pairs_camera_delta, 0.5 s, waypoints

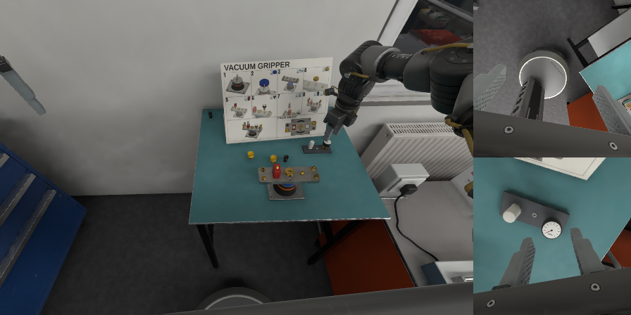R 352 -85 767, 0 63 78, 82 -44 36, 46. L -368 -52 308, 0 63 78, 74 -53 42, 110. Base. Camera 627, 0 -63 -78

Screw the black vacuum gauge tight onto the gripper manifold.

R: position x=-1 y=+25 z=+31 rotation rx=+0.0 ry=+0.0 rz=+0.0 | L: position x=+0 y=+0 z=+1 rotation rx=-0.2 ry=+0.2 rz=-0.1 | base forward=+0 left=+0 turn_left=+0.0
